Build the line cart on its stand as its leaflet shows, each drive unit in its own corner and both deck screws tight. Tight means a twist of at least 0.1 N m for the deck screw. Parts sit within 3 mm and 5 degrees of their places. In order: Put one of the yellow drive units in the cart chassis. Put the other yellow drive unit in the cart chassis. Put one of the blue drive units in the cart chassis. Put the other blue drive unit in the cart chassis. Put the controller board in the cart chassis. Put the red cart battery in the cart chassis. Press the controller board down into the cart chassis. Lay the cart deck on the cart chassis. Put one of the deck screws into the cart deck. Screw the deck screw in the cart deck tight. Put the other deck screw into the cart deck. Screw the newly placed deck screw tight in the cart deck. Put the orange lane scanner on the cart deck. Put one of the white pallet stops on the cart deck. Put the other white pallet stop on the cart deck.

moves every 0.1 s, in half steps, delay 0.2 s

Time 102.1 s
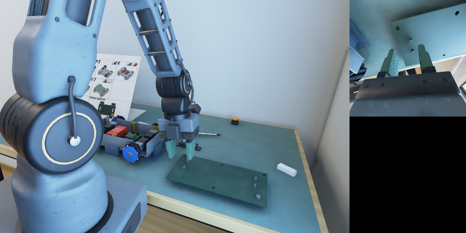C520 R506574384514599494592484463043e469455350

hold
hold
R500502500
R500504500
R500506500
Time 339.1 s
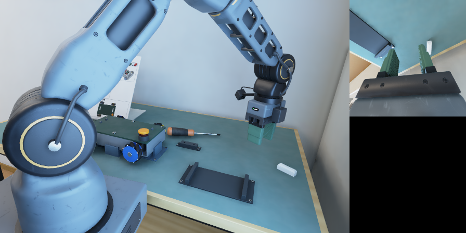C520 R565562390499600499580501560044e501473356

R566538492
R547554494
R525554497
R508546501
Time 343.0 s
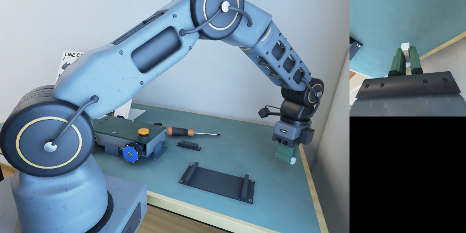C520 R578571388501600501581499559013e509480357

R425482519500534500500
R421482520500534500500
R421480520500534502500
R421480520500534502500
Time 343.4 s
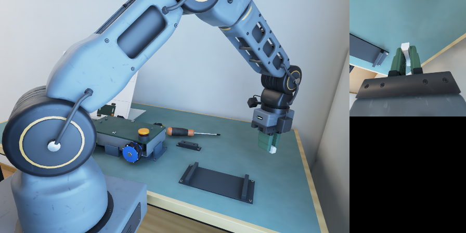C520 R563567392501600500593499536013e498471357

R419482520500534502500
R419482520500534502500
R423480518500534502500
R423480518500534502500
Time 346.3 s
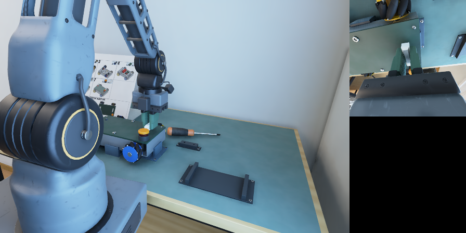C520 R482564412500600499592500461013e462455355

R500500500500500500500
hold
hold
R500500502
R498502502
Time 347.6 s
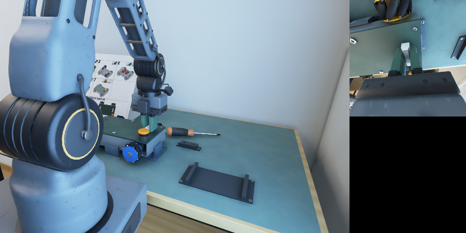C520 R482566412500600499592500462013e462456356

R500504500
R500504500
R500504500
hold
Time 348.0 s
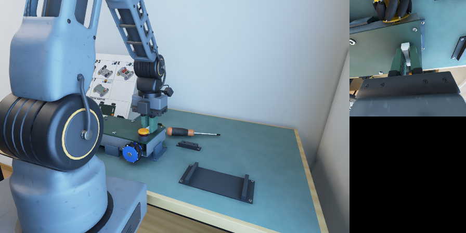C520 R482567412500600500592500462013e462456357

hold
R500504500500500500515
hold
hold
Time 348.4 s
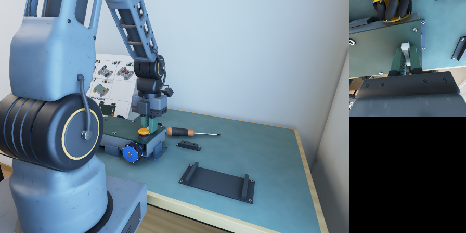C520 R482567412500600500592500462013e462456357

hold
hold
hold
hold
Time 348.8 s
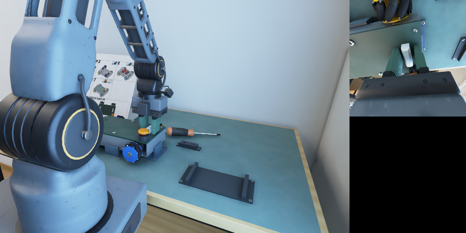C520 R482567412500600500592500462028e462456357

hold
R500486500
R500470502
R498460512500496500500
R495458524500490500500
R492472533498474500500
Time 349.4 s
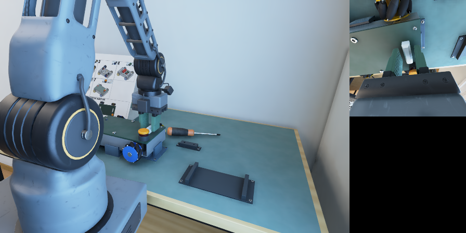C520 R482563413500600500593500462028e461455354

R491490541498458500500
R490502549500450500500
R487502555500450500500
R485502556500450500500
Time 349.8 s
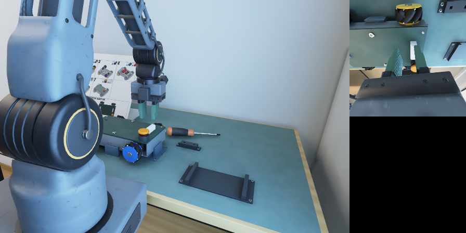C520 R480558421500600499599500485028e461456358

R484502558502450500500
R484502558500450502500
R484502558500450502500
R486502559502450500500
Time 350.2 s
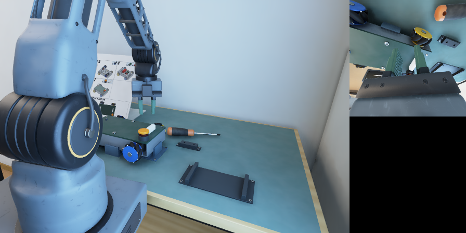C520 R476558433500600499597500524028e461461368

R486502559502450500500
R485502556500450500500
R485502556500450500500
R487502553500450500500
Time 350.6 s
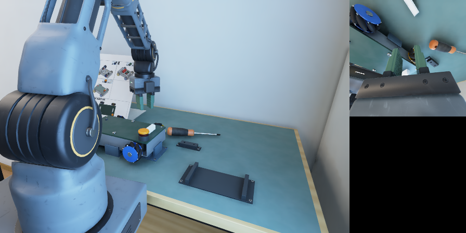C520 R473559447500600499580500560028e461466377

R490508547502454500500
R491524537502468500500
R493540525500482500500
R496554514500492500500
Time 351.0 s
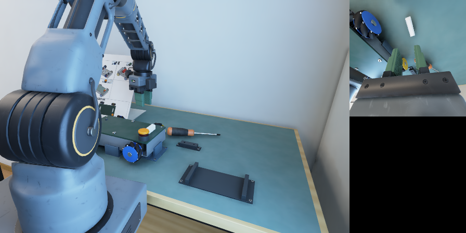C520 R471561458501600499554500584028e460473384

R499560504
R500550498
R500536498
R502518498
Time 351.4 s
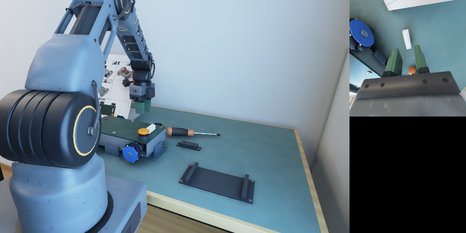C520 R470573460501600499549501587028e461478390

hold
R500498500
hold
hold
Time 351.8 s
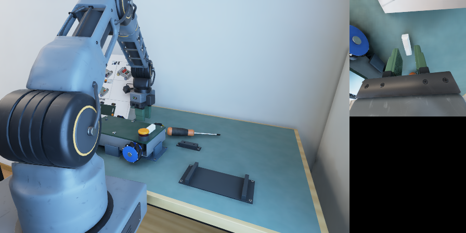C520 R470576460501600499549501587028e461479391

R500500500
R500502500
R500506500
R500508500
R500510500
R500512498
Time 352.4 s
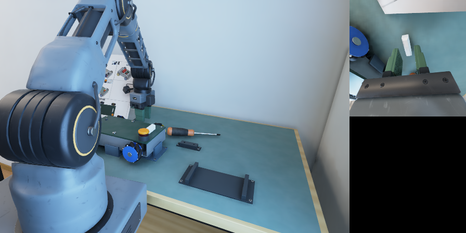C520 R470577460501600499549500587028e461479391

R500512498
R500510500
R500510500502500500500
R500510500
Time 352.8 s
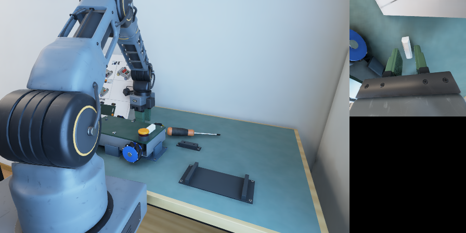C520 R470579460501600499549501587028e461481392

R500510500
R500510500
R500512500
R500512500500500502500
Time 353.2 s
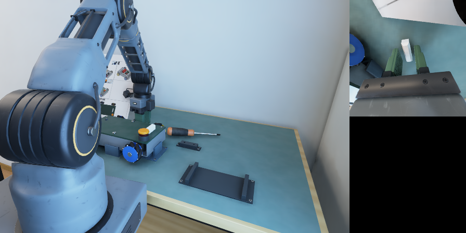C520 R470582460501600500549500587028e461481392

R500510500
R500506500
hold
hold
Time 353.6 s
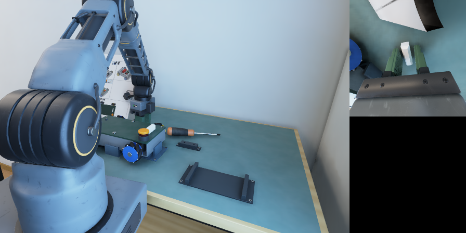C520 R470584460500600500549500587028e461483393

R500500500500500500472
hold
hold
hold
hold
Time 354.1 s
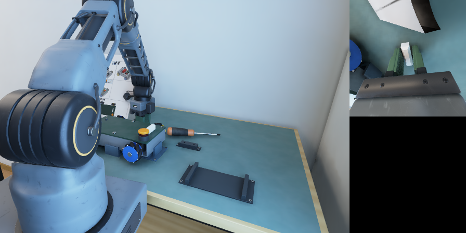C520 R470584460500600500549500587014e461483393

hold
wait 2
R500486500
R500470500
R500454500
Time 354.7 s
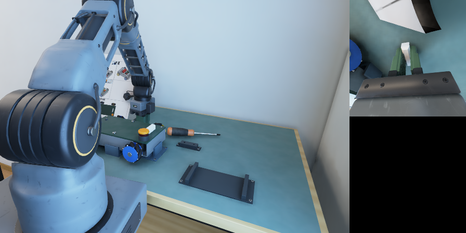C520 R470584460500600500549501587013e461482393

R500444500
R500438500
R500436498
R499438496500500500500
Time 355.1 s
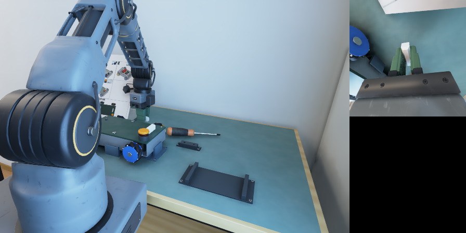C520 R470573460500600500549500587013e461477388

R495442493500504500500
R486460486500520500500
R477480477500536500500
R469492472500544500500
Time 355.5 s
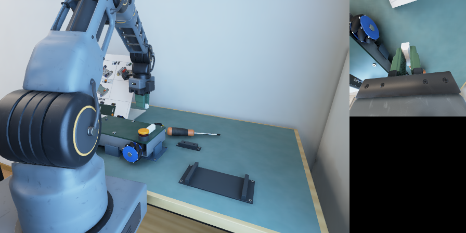C520 R469560459500600500552500585013e459471383

R466498467500546500500
R466500465498548500500
R464500467498548502500
R464500467500548502500
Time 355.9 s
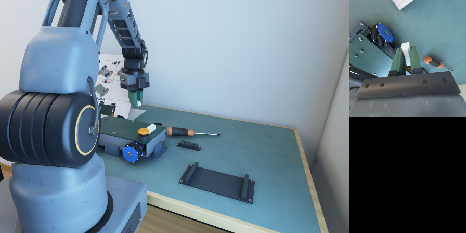C520 R462558452500600500578500563013e456466378

R466500465500548500500
R466500463500548500500
R464500465500548500500
R466500465500548500500
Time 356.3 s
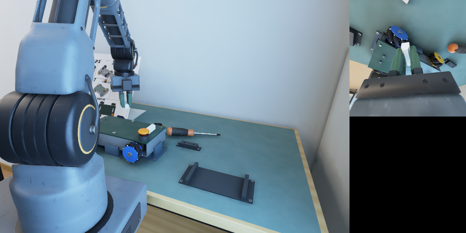C520 R454558444500600500596500530013e453463372

R466500465498548502500
R466498465500548502500
R466498465500548500500
R472502468500544500500
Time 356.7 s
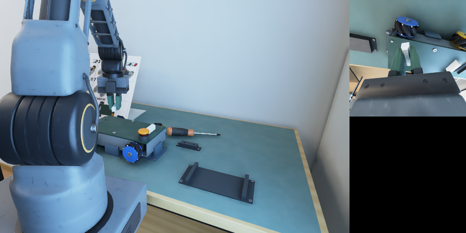C520 R446558437500600500600500493013e451460366

R477508477500538502500
R484516484498522502500
R493522491
R498516498500500500500
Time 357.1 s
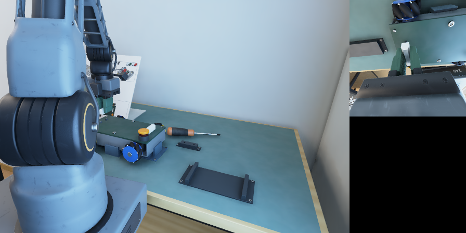C520 R440559431499600500593501463013e449458364

hold
hold
R500504498
R500510498
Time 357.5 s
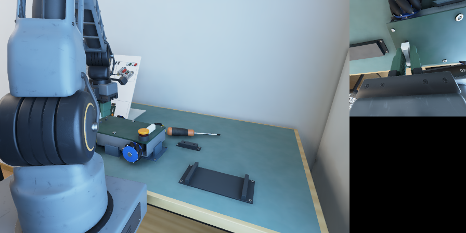C520 R440562430499600500592501462013e449459365

R500512498
R500510498
hold
R500502500
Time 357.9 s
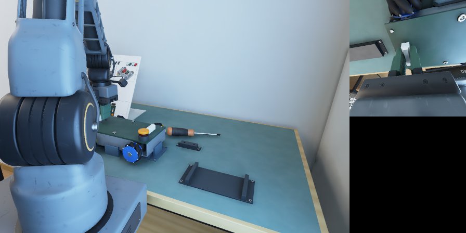C520 R440564429499600500592501462013e449459366

hold
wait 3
R500502502
R500504502
R502504500
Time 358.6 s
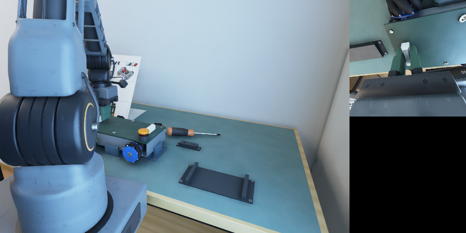C520 R439565429499600500592501462013e448459366

hold
R500504500
hold
R500504500
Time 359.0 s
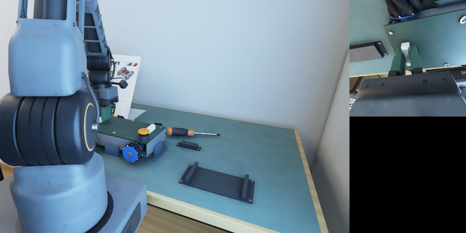C520 R440566430499600500592501462013e448460367

R500504500
R500504500
R500504500
R502504500
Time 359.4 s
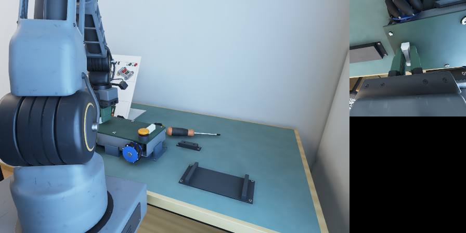C520 R440566430499600500592501462013e448460367

R502504500
R502504500
hold
hold
